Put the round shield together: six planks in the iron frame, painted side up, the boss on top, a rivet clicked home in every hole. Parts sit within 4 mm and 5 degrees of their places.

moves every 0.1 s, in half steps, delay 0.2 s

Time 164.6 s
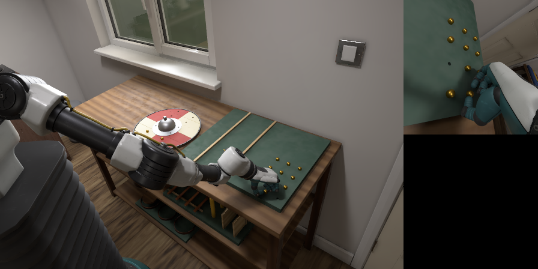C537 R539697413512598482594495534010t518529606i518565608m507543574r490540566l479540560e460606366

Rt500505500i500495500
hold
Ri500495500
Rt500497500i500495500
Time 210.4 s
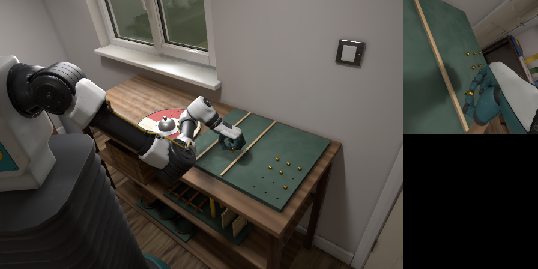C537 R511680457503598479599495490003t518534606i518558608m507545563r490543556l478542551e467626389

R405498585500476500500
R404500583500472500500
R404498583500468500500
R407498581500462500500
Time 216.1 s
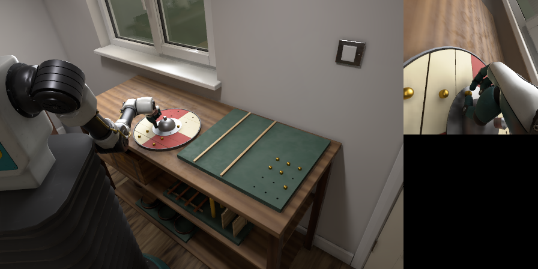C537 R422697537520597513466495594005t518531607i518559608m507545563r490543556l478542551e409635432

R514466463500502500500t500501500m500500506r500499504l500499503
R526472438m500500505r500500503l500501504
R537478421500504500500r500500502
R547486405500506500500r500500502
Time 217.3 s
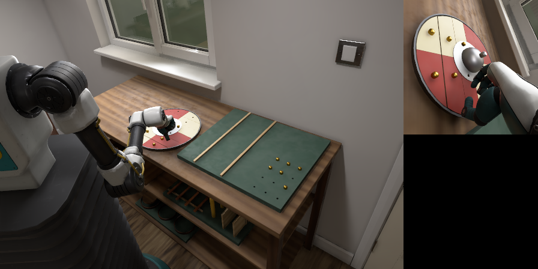C537 R443688499521597510481494598011t517529606i517565607m507544574r490540566l479540560e428645391

R563498423500542500500
R559498432499542498500
R557498438499542498500
R556498443499542498500
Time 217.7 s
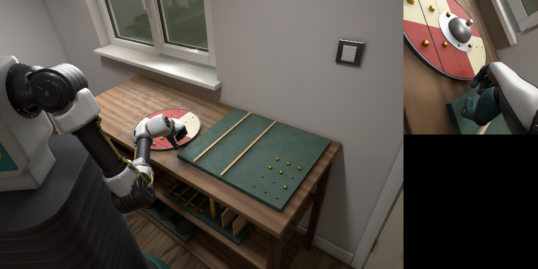C537 R458688480522597503510494599011t517529606i517565607m507544574r490540566l479539560e439641375

R554498444500542500500
R554498448500542500500
R555498450500544500500
R556498452499544498500
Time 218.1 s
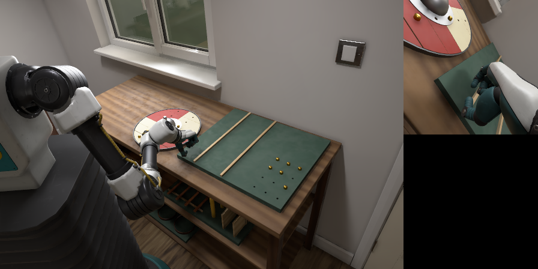C537 R469687468522597497537494593011t517529606i517565607m507544574r490540566l479539560e447636367

R556498452497542499500
R558498451498542501500
R560498452500542500500
R563498453500542500500
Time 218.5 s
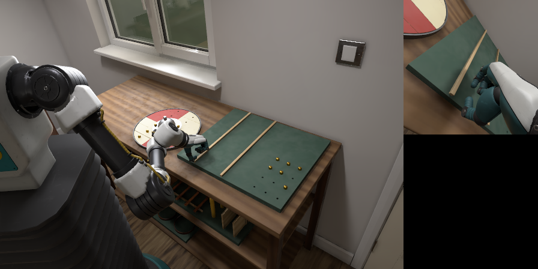C537 R480688458520597491562494578011t517529606i517565607m507544574r490540566l479539560e455630363

R568498453499542498500
R571498451499542498500
R576498448500542500500
R586496445500542500500
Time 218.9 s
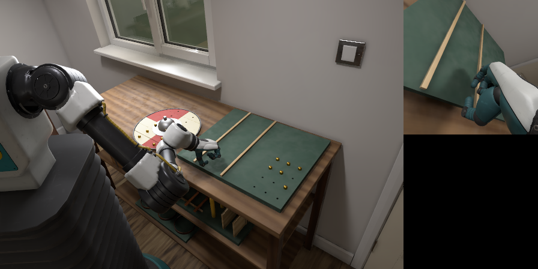C537 R492688448516598486581495558011t517529606i517565607m507544574r490540566l479539560e465621362

R594496443498542501500
R603496443497538499500
R606496444500532500500
R607496445500526500500
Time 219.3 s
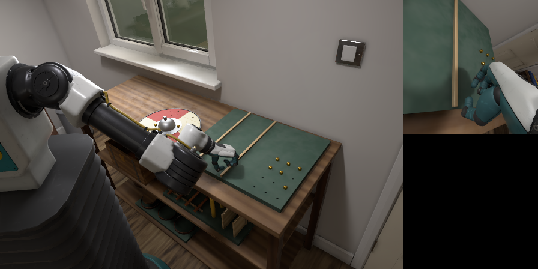C537 R509688437512598482594495534011t517529606i517565607m507544574r490540566l479539560e478607364

R608496447500522500500
R610496451499518498500
R609498453499512498500
R602500457500508500500
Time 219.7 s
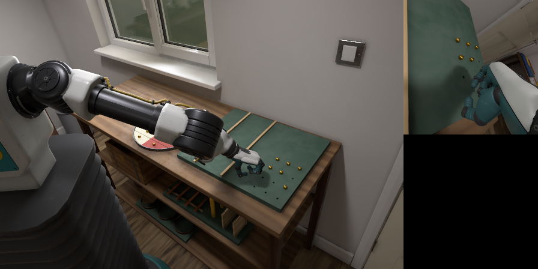C537 R530688427508598480599495515011t517529606i517565607m507544574r490540566l479539560e489589371

R591504463
R574506472
R552508479501502497500
R527506490
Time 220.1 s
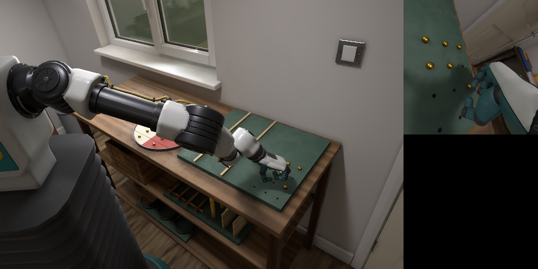C537 R550689418506598480600496509011t517529606i517565607m507544574r490540566l479539560e489590372

R505500497499500498500
R496496502
hold
hold
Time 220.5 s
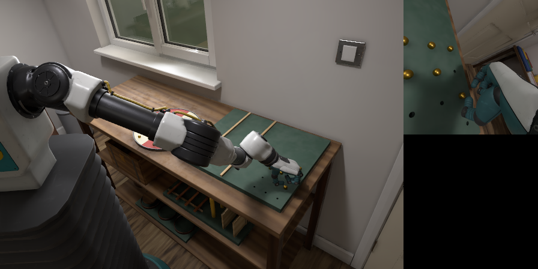C537 R558691416506598480600495508011t517529606i517565607m507544574r490540566l479539560e486597372

R498504501
R496514502501500497500
R496522502
R496522502
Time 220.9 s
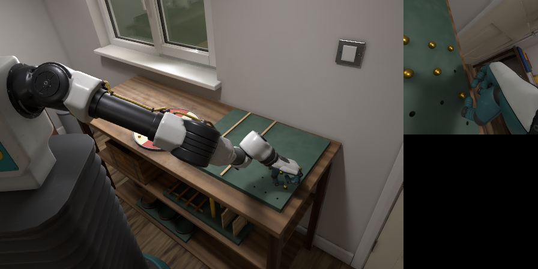C537 R558691416507598480600495508011t517529606i517565607m507544574r490540566l479539560e485598372

R496516502500500500500
R495510503
hold
hold
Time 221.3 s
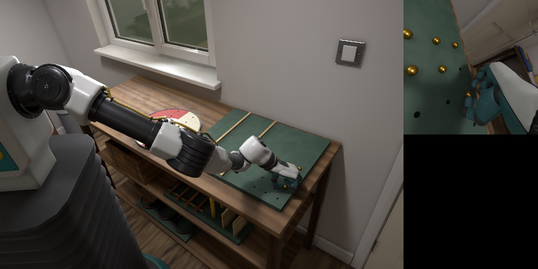C537 R558696416507598480600494508011t517529606i517565607m507544574r490540566l479539560e481606373

hold
Rt500505500i500495500
hold
Ri500495500
Rt500497500i500495500
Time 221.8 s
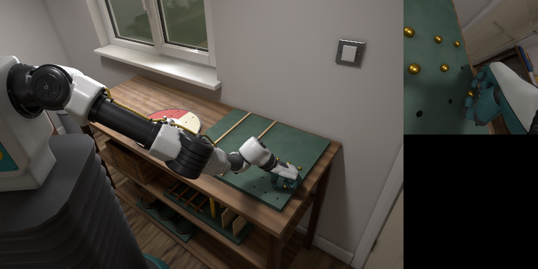C537 R557697416507598480600494508009t517530606i518564608m507544574r490540566l479539560e481607374

Ri500495500
Rt500498500i500500499
Rt500503499i500499499m499500499r500500499l500500499
Rt501506498i501497498m500500497r500500497l500500497
